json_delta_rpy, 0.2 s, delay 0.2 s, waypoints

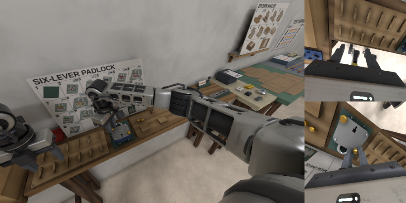R 495 -5 55, 0 0 -100, -74 67 0, 20. L 412 207 92, 0 0 -100, 6 -100 0, 61. Base. Camera 117 -36 488, 70 -32 -64, -42 -91 0

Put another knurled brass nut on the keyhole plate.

{"right": {"position": {"x": 0.6, "y": -22.4, "z": 20.0}, "rotation": {"roll": 0.0, "pitch": 0.0, "yaw": 7.9}}, "left": {"position": {"x": 0.5, "y": -0.7, "z": 0.5}, "rotation": {"roll": 0.1, "pitch": 0.2, "yaw": -0.1}}}
